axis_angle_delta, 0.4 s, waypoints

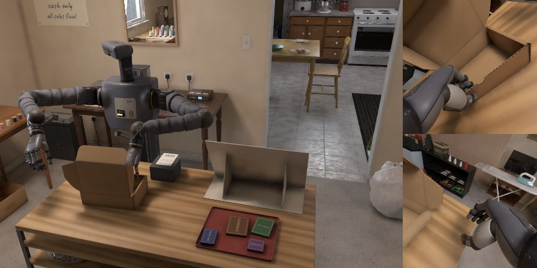R 661 -144 166, 8 36 -93, 99 7 11, 39, tips 15 21 124, 21 74 125, 4 76 125, -12 76 122, -28 77 109. L 542 176 61, 1 0 -100, -100 9 -1, 2, tips 16 -37 124, 22 -54 126, 5 -53 126, -12 -53 120, -27 -51 109. Base. Camera 1845 807 945, -88 -20 -43, -21 98 -3

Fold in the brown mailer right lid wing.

right position: 3.2 3.0 0.0; rotation: 0.67 0.32 -0.67 6.1; gripper: 4.2; thumb: 0.0 -0.3 0.0; index: 0.0 0.1 0.0; middle: 0.0 0.0 0.0; little: 0.0 0.0 0.0
left position: 1.8 0.3 3.6; rotation: 0.05 0.07 -1.00 5.0; gripper: 4.0; thumb: -0.1 1.9 0.0; index: -0.1 -2.1 0.0; middle: -0.1 -2.2 0.0; ring: 0.0 -2.2 0.2; little: 0.0 -2.2 0.1
